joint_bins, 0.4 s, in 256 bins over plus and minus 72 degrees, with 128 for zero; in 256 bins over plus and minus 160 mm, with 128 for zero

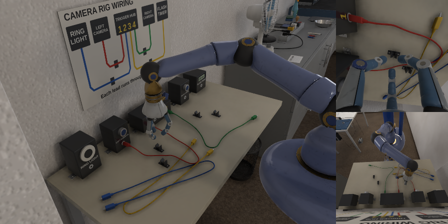R joints 21 73 75 75 -69 80 -111, 608 143 859, 0 0 -100, -95 32 0, 30, tips 0 -22 146, 20 12 146, -20 12 146. Torso joints 502. Base. Camera 72 730 1456, 53 -66 -54, -80 -60 -5

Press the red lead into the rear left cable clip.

129 127 127 132 129 126 138 46 128 128 128 127 128 128 129 127 128 128 128 128 128
